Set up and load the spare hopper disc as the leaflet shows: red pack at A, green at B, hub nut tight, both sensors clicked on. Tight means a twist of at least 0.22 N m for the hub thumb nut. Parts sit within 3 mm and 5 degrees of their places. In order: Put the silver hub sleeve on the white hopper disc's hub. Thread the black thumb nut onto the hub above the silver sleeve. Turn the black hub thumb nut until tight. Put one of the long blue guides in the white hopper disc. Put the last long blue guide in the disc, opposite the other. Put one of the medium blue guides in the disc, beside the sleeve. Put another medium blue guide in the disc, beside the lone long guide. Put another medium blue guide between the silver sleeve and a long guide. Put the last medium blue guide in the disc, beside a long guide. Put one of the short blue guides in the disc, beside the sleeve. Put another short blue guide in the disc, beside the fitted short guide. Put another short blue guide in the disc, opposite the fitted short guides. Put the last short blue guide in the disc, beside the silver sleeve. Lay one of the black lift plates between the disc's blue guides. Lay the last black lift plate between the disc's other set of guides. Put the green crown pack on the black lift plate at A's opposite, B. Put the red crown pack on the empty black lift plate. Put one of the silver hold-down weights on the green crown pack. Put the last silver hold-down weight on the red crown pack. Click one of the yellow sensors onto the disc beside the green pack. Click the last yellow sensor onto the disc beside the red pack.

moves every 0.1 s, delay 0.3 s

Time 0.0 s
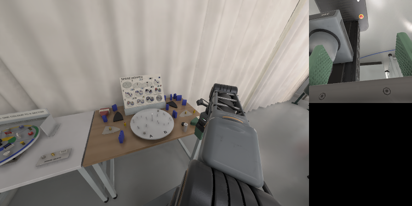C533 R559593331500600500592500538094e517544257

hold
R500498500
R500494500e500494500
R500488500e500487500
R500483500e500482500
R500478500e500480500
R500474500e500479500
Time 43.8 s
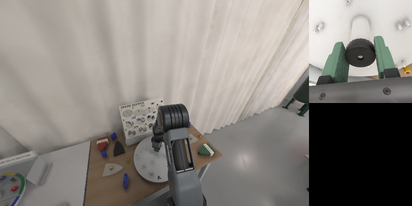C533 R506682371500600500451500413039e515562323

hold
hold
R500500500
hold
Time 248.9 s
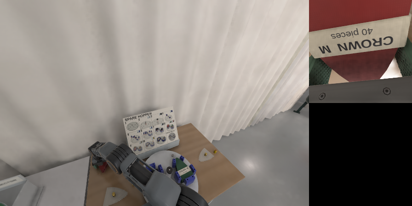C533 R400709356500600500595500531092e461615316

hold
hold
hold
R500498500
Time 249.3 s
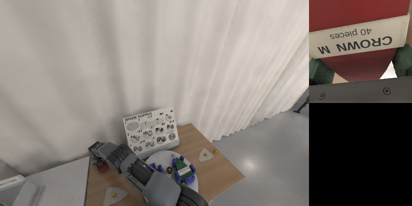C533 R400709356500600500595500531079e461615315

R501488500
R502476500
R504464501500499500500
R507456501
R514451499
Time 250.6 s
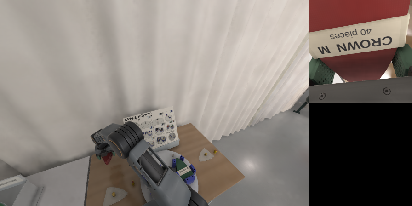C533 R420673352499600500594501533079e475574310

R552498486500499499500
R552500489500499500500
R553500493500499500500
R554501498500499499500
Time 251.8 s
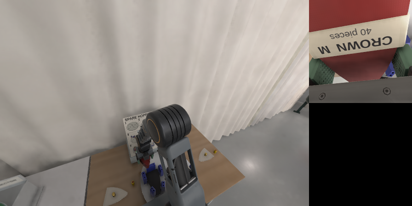C533 R485671346500600500593500537079e508551303

hold
hold
hold
B496500500
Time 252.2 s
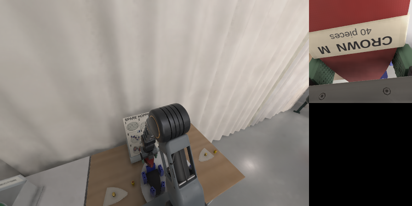C533 R490675348500600500592500538079e509553307

B484500500
R501499499 B469500500
R502498497501500500500 B457500500
B451500500
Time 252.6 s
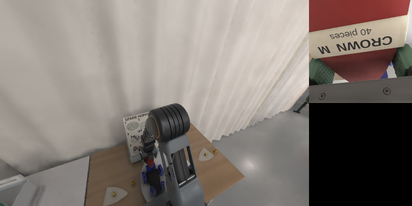C533 R490675348500600499592500538079e509553307

B452500500
B460500500
B472500500
R499500502 B488500500
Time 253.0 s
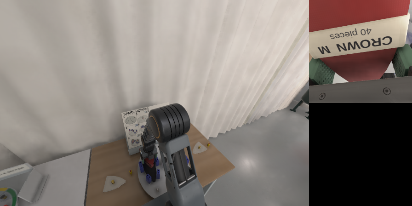C533 R490675348500600500592500538079e508553310

hold
hold
hold
hold
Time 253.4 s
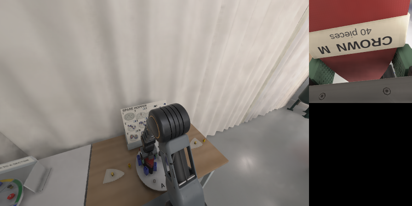C533 R490675348500600500592500538079e509553307

hold
hold
hold
R500505500
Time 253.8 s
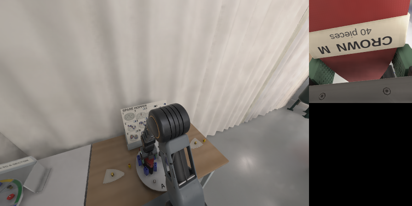C533 R490675348500600500592500538079e509553307

R499510500
R499511500
R500508500
R500504500
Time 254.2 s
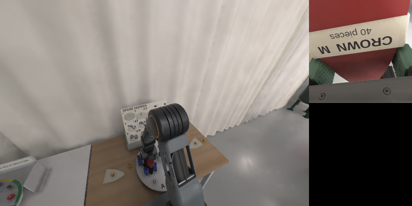C533 R490676348500600500592500538079e509553308

hold
hold
hold
R500500500
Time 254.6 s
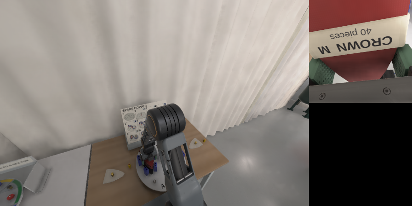C533 R490679348500600500592500538079e507555311

R500501500499501500500
R500502500
R500504500
R500505499
R500505500
R500504500
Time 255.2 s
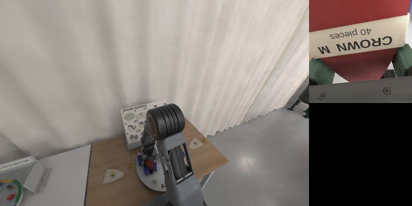C533 R489680348500600499593500537079e507556311

R500503500
R500503500
R500504500
R500505501
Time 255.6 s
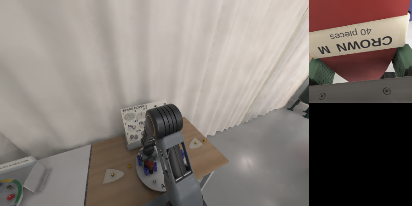C533 R489682348500600499593500537079e506557313

R500504500
R500504500
R500504500
R500503500
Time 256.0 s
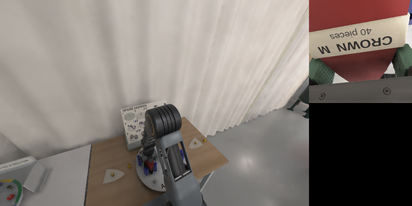C533 R489684348500600499593500537079e505558314

hold
hold
hold
R500507500
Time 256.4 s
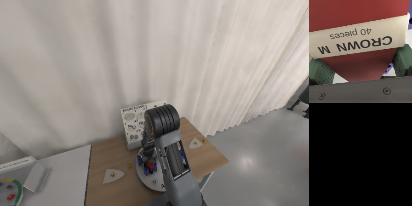C533 R489686348500600499593500537079e505559316

R500515501
R500517501
R500514500
R500511499
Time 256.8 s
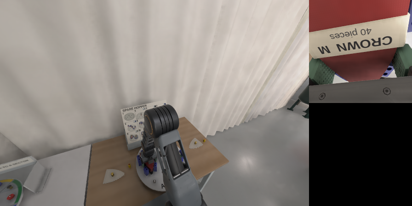C533 R489689348500600499593500537079e504560317

R500508499
R500504500
hold
hold
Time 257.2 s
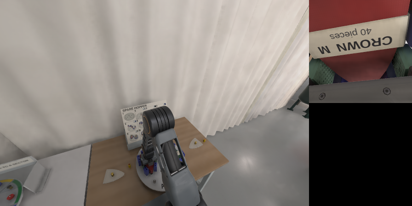C533 R489695348500600499593500537079e502565321

hold
R501500499500500500514
R501500499500500500513
hold
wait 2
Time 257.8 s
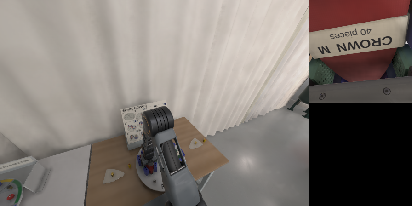C533 R489695348500600499593500537079e502566322

hold
R500498500
R500489500
R500478500
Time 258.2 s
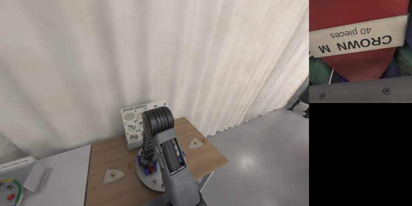C533 R490695348500600499593500537092e502566322

R500464500
R496457499500501500460
R480467495500505500460
R462482493500508500460
